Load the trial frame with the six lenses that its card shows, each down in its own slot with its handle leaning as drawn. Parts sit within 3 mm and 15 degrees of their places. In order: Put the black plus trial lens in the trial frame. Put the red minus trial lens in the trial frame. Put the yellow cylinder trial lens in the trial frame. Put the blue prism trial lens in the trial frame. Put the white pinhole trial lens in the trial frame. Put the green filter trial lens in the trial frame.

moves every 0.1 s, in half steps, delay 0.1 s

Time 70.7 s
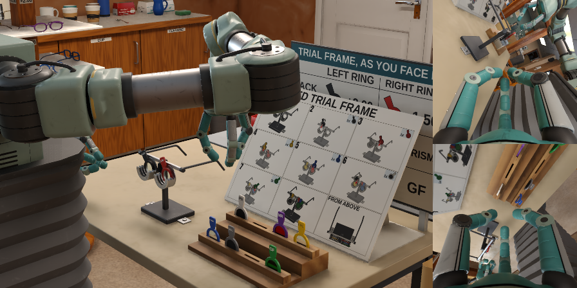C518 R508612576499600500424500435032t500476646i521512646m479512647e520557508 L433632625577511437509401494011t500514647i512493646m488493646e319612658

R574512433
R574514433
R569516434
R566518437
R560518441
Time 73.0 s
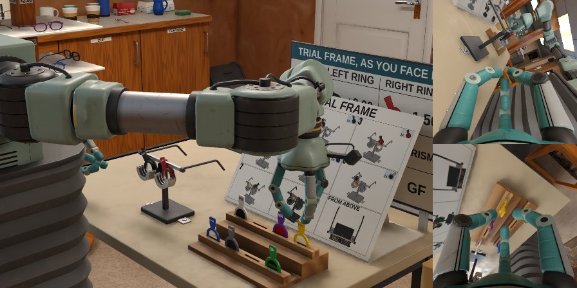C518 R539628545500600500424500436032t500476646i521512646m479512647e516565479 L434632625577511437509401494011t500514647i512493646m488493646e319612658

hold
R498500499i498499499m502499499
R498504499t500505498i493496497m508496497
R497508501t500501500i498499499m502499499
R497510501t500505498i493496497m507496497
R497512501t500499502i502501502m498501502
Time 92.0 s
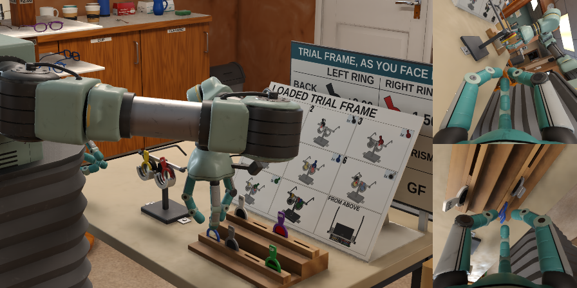C518 R498640565500600500424500435028t500478647i519511647m481511646e519574499 L433632625577511437509401494011t500514647i512493646m488493646e319612658

hold
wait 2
Rt500505500i495497499m504498500
hold
Rt500505500i495497500m504498500
Rt500505500i496498500m504498500
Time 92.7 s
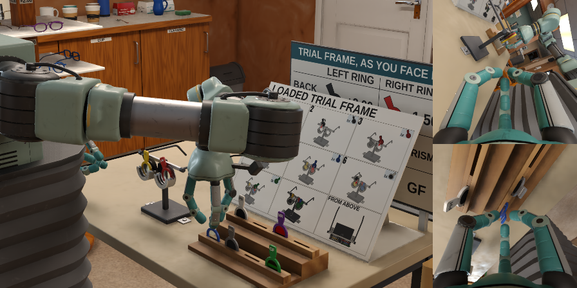C518 R498640566500600500424500435020t500482647i515509646m484509646e519574499 L433632625577511437509401494011t500514647i512493646m488493646e319612658

Rt500505500i496498500m504498500
Rt500505500i495497500m504497500
Rt500505500i496497500m504497500
Rt500505500i496497500m504497500
Rt500505500i495497500m504498500
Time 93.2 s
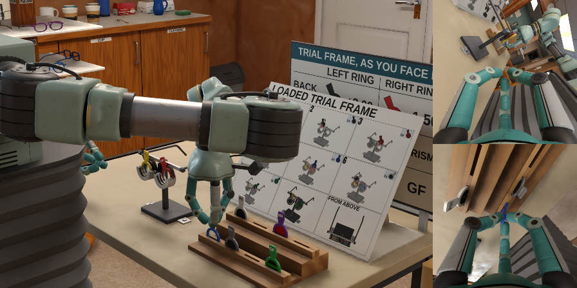C518 R498640566500600500424500435007t500489647i509506647m489506647e519574499 L433632625577511437509401494011t500514647i512493646m488493646e319612658

Rt500502498i497498498m503498498
Rt500507496i491494494m509495495
Rt500512493i486491489m513491490
Rt500514493i485490490m513491491
Ri486490490m513491491
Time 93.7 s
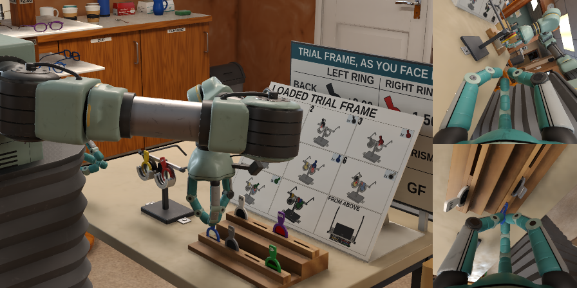C518 R498640566500600500424500435001t500490646i506505645m494505645e519574499 L433632625577511437509401494011t500514647i512493646m488493646e319612658

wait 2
R498490499
R498482499
R498476499
R498474499
R499474497
R498472499
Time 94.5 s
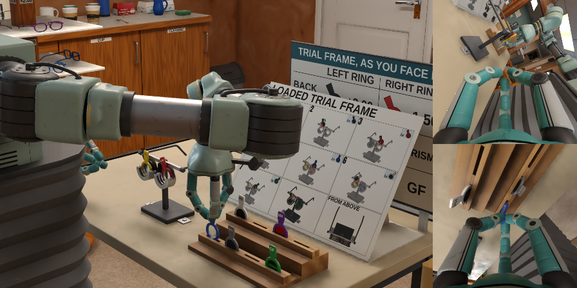C518 R498637566500600500424500435000t500491646i506505645m494505645e519572499 L433632625577511437509401494011t500514647i512493646m488493646e319612658

R499474497
R498472499
R496468500
R490462505501498498500
R485454507503498497500
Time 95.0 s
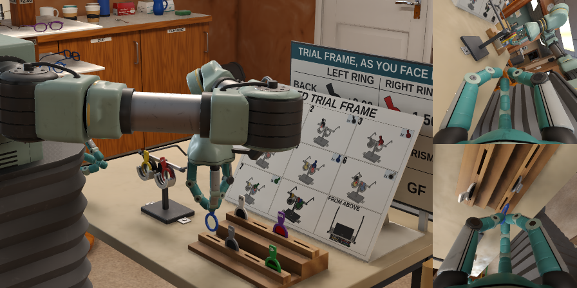C518 R498631566500600500424500435000t500491646i506505645m494505645e520569499 L433632625577511437509401494011t500514647i512493646m488493646e319612658

R481450510504498495500
R478450513504498495500
R476454519
R471456528
R467458537
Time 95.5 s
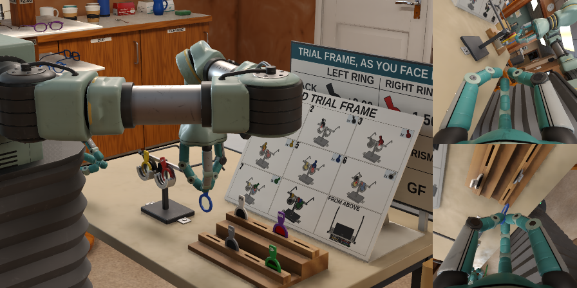C518 R494622569503600502425504434000t500491646i506505645m494505645e520564504 L433632625577511437509401494011t500514647i512493646m488493646e319612658

R461460547
R458464555
R453472557
R453480557502500501500
R454488555504500501500
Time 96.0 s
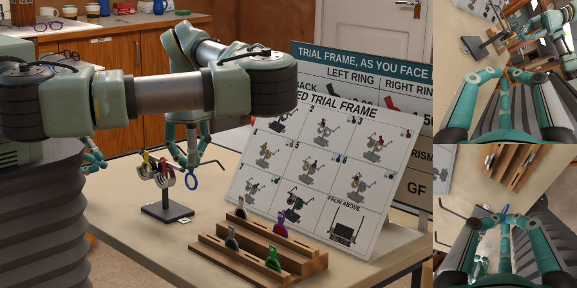C518 R487615579503600502425504434000t500491646i506505645m494505645e519560516 L433632626577511437509401494011t500514647i512493646m488493646e319612658

R455492554505500504500
R456496550507500505500
R459496549507500505500
R464500546507500505500
R469502544
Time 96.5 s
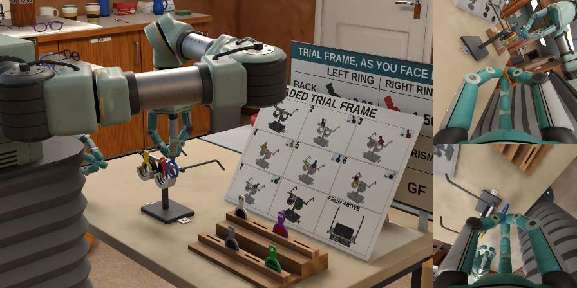C518 R477613591501600505425504434000t500491646i506505645m494505645e517561530 L433632626577511437509401494011t500514647i512493646m488493646e319612658

R473506537505500504500
R479508528
R486506516
R493504506
Rt500513493i487490491
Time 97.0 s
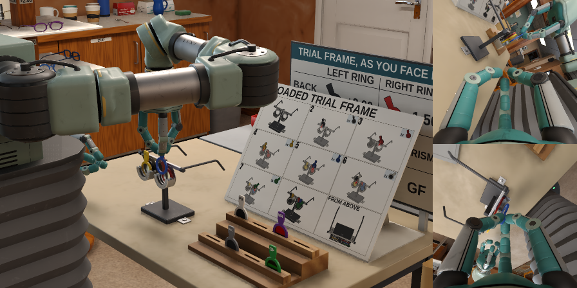C518 R472615599499600508425504434000t500491646i506505645m494505645e514563538 L433632626577511437509401494011t500514647i512493646m488493646e319612658

hold
hold
Rm512492493
hold
hold
R501498496
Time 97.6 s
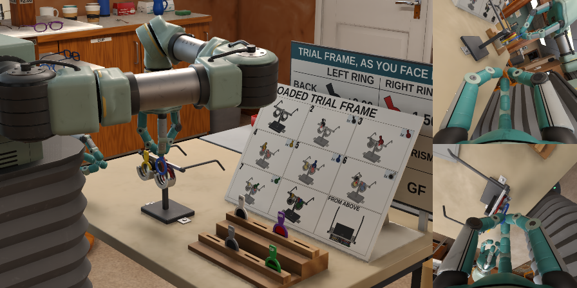C518 R472615599499600508425504434000t500491646i506505645m494505645e514563539 L433632626577511437509401494011t500514647i512493646m488493646e319612658

hold
hold
R500498496
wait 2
R501498498499500497500
R502500501497502497500
R503502503496504494500
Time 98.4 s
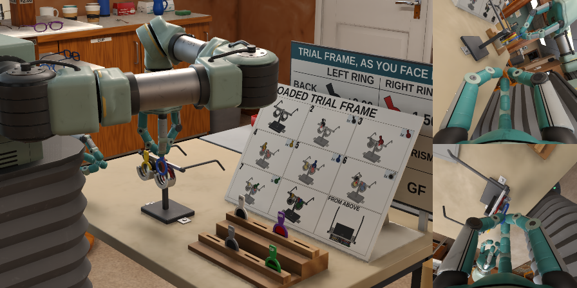C518 R472615599499600508425504434000t500491646i506505646m494505645e514563538 L433632626577511437509401494011t500514647i512493646m488493646e319612658

R502504505494506493500
R501506503
R499508502495502496500
R500508500
R501508498499500497500
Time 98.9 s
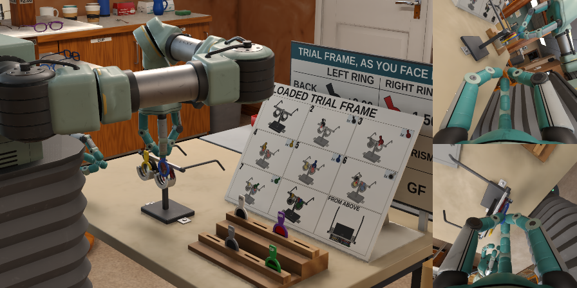C518 R472617600503600504423505436000t500491646i506505646m494505645e513562542 L433632626577511437509401494011t500514647i512493646m488493646e319612658

R501506498
R499506497
hold
hold
hold
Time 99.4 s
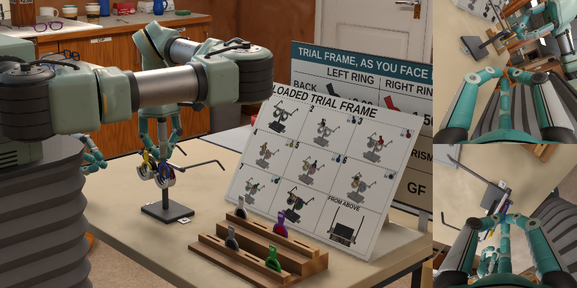C518 R472619600504600504423505436000t500491646i506505646m494505645e513563543 L433632626577511437509401494011t500514647i512493646m488493646e319612658

R500500496498500499500
R500502496
R501502498
R501502498
R501504498
R501506498
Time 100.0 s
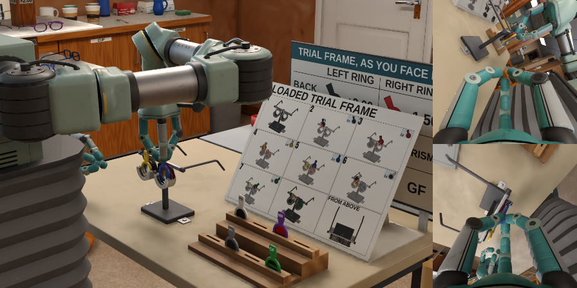C518 R472619600504600503423505436000t500491646i506504646m494505645e513563543 L433632626577511437509401494011t500514647i512493646m488493646e319612658

R499506497501500498500
R499504497t500514492m512492491
R497504497499500497500
hold
R499502497
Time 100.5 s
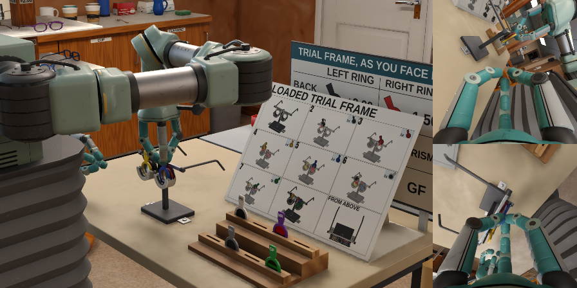C518 R472621601505600503423505436000t500491646i506504646m494505645e512564544 L433632626577511437509401494011t500514647i512493646m488493646e319612658

R501502496
hold
hold
hold
hold
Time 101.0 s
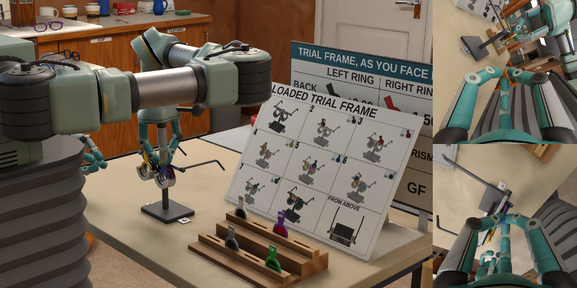C518 R473622600505600502423505436000t500491646i506505646m494505645e512564544 L433632626577511437509401494011t500514647i512493646m488493646e319612658

R501496498t500507496i494495496m506496496
R501494498t500499500i499500500m501500500
Rt500498500i501501500m499501500
Rt500498500i502501500m498501500
Rt500497499i503502499m497502499
Rt500495500i506503500m495502500
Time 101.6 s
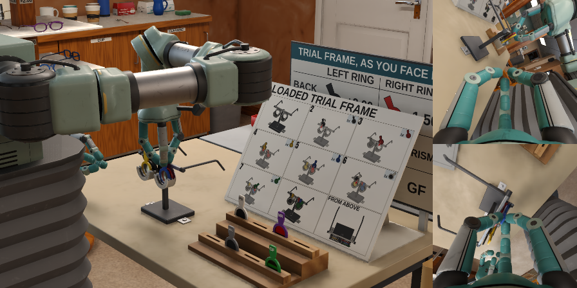C518 R473621601505600502423505436005t500488647i507506646m492506645e512564544 L433632626577511437509401494011t500514647i512493646m488493646e319612658

Rm495502501
Ri505502501m495501501
Rm497501501
Rt500496500i505502501m495502501
R499492497t500495500i506502501m494503501
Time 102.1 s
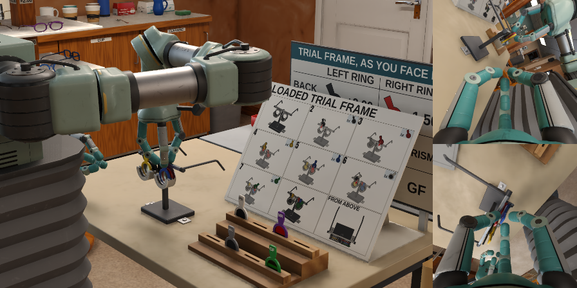C518 R473621601505600502423505436018t500482647i514509646m486508646e512564544 L433632626577511437509401494011t500514647i512493646m488493646e319612658

R499486497
R499480497i503501500
R499478497
R499478497
R499478497
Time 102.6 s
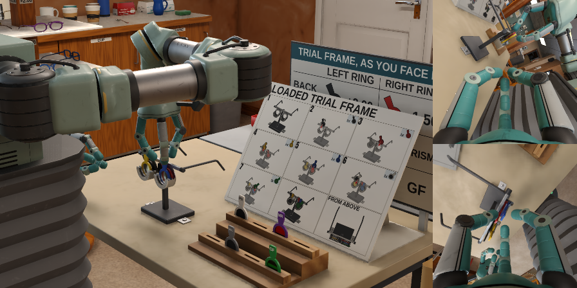C518 R472618601505600502423505436028t500478647i519511647m481511647e512562544 L433632626577511437509401494011t500514647i512493646m488493646e319612658

R501478498
R502478494
R512484485499500502500
R522488474
R536494466499500504500
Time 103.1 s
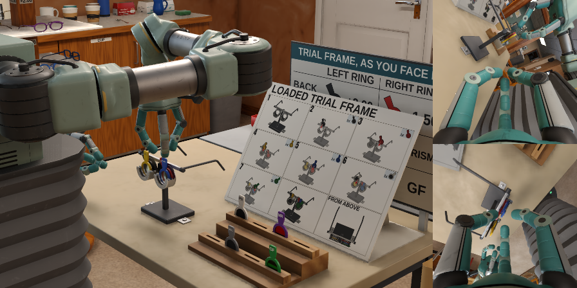C518 R474615599505600502423505436028t500478647i519511647m481511647e513559542 L433632626577511437509401494011t500514647i512493646m488493646e319612658

R544494461
R552496457499498504500
R558498458499498504500
R565498458
R570500460499500504500
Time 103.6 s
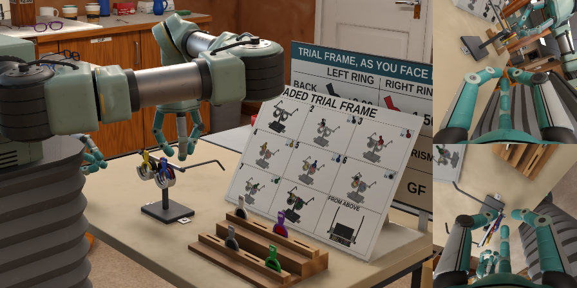C518 R484614592502600501424502436028t500478647i519511647m481511647e516559532 L433632626577511437509401494011t500514647i512493646m488493646e319612658

R577502465
R582508469
R586516474
R584522476500500500500
R571526475
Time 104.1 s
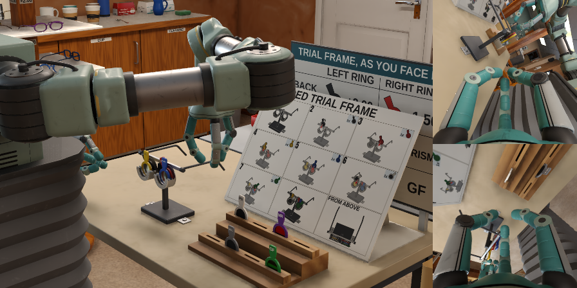C518 R501616586500600500424501436028t500478647i519511647m481511647e519559519 L433632626577511437509401494011t500514647i512493646m488493646e319612658

R557530472499500502500
R541534470
R532540471
R522544474
R517542478
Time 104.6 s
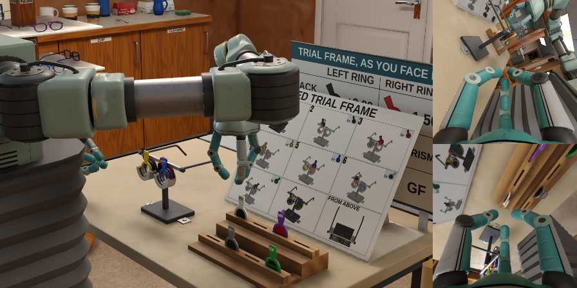C518 R512625580499600500424499435028t500478647i519511647m481511647e520564510 L433632625577511437509401494011t500514647i512493646m488493646e319612658

R507528486
R503514492
hold
hold
hold
hold
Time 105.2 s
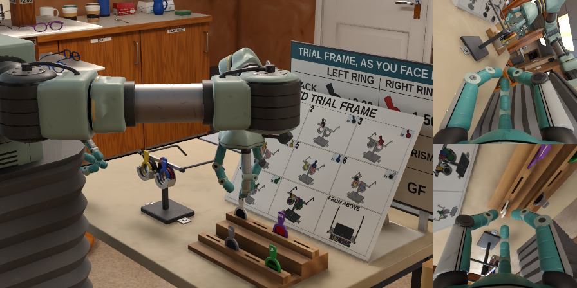C518 R513629578500600500424500436028t500478647i519511647m481511647e520566508 L433632625577511437509401494011t500514647i512493646m488493646e319612658

hold
hold
R498498499
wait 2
R498500499
R497504497
R497510497
R499512497
R499514497
R498514499
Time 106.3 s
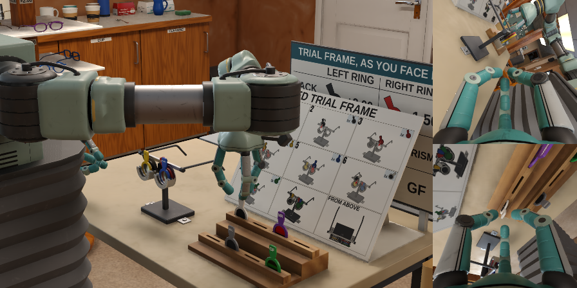C518 R513631578500600500423500436028t500478647i519511647m481511647e520567508 L433632625577511437509401494011t500514647i512493646m488493646e319612658

R498514499
R498510499
R499506497
hold
hold
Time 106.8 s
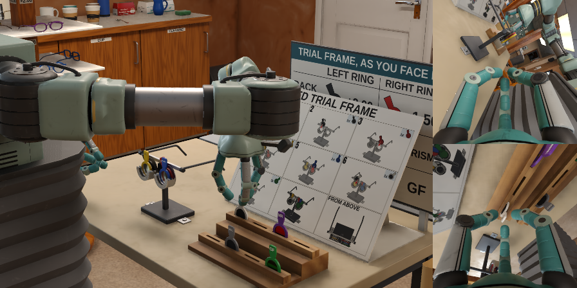C518 R513633578500600500424500436028t500478647i519511647m481511647e520569509 L433632625577511437509401494011t500514647i512493646m488493646e319612658

hold
Rt500505500i496498500m504498500
Ri495497500m505497500
Rt500506500
Rt500506500i495497500m505497500
Rt500505500i495497500m505497500
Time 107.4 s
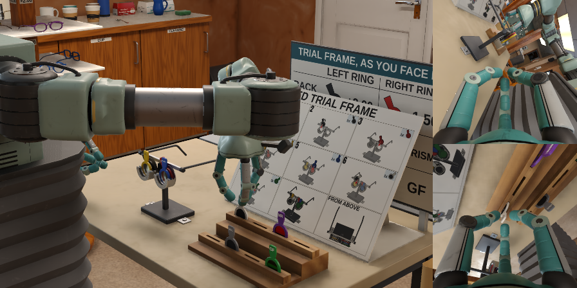C518 R513634578500600500424500436018t500484647i515508647m485508647e520569508 L433632625577511437509401494011t500514647i512493646m488493646e319612658

Rt500505500i495497500m505497500
Rt500506500i495497500m505497500
Rt500505500i495497500m505497500
Rt500501499i499499499
Rt500505496i493495495m507496495
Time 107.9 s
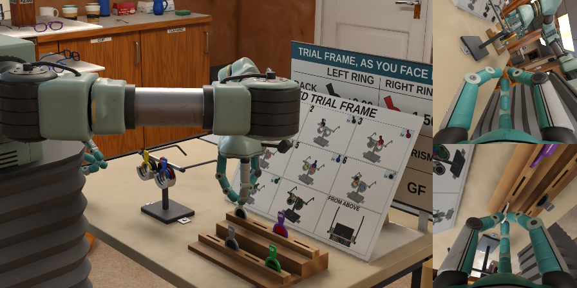C518 R513634578500600500424500436006t500490648i509506648m491506648e520569508 L433632625577511437509401494011t500514647i512493646m488493646e319612658

Rt500510494i488492491m512492491
Rt500515492i484490489m515490488
Ri487491491m512491491
hold
Rt500513493m511490492
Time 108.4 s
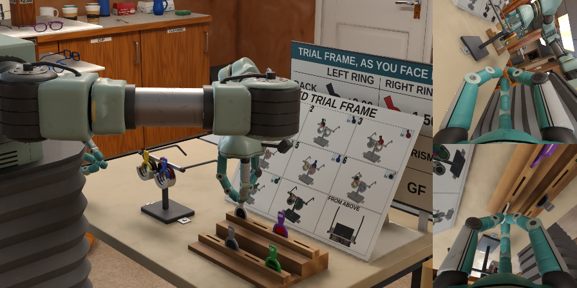C518 R513634578500600500424500436000t500491646i506504645m494505645e520569508 L433632625577511437509401494011t500514647i512493646m488493646e319612658

R499494497i488490492
R499492497
R499490497
R499488497
R499488497
R501486498
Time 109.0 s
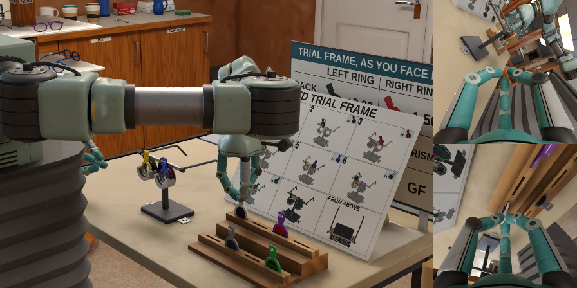C518 R513632578500600500424500436000t500490646i506504645m494504645e520568508 L433632625577511437509401494011t500514647i512493646m488493646e319612658

R501488498i489489492m510489492
R500490500
R498492499
hold
hold
